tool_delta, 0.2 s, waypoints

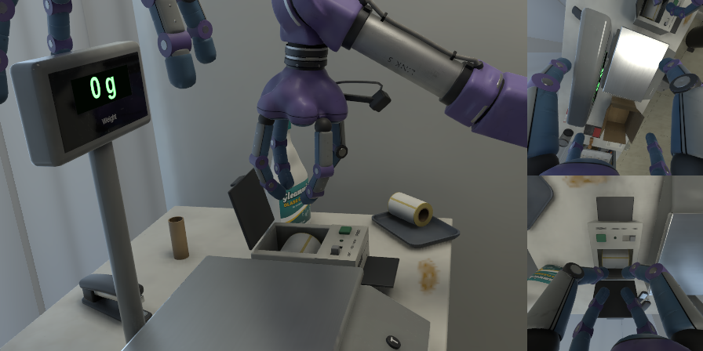R 26 287 792, -13 99 4, -89 -10 -44, 40, tips 0 -30 179, 30 0 179, 0 30 179, -30 0 179. L -148 55 531, 0 100 0, 72 0 69, 195, tips 0 110 179, 110 0 179, 0 -110 179, -110 0 179. Camera 1224, -3 32 95, 100 9 0

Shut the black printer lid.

R481520477497497500488t500506500i494500500m500494500r505500500 L500500500
